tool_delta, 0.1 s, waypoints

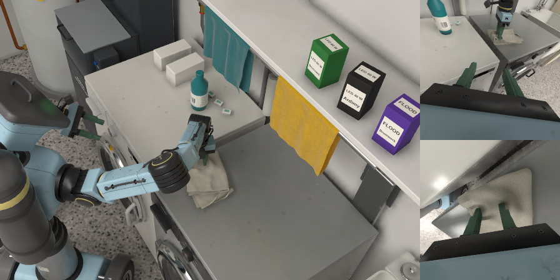R 3 1386 1042, -1 100 -1, 98 1 22, 38. L -352 1275 1096, 89 45 -2, -6 7 -100, 58. Camera 1422, 3 77 64, 100 -3 0

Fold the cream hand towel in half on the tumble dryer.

R472516467499501500496 L500500500501500501500
